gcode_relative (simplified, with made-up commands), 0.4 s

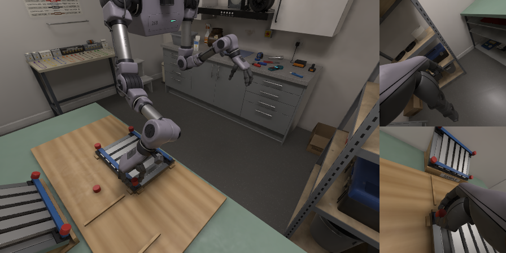R 447 -514 71, 2 0 -100, -54 -84 -1, 18, tips 16 30 124, 22 63 126, 5 64 125, -12 42 56, -28 39 51. L 410 260 214, 0 0 -100, -100 0 0, 96, tips 15 12 123, 26 -105 124, 5 -106 125, -16 -106 122, -40 -102 103. Base. Camera 870 -701 634, -53 61 -60, 75 66 2

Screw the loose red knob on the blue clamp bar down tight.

T1 G91 G1 X-0.2 Y-0.5 Z0.5 A-0.2 B0.2 C-12.6 S3.5
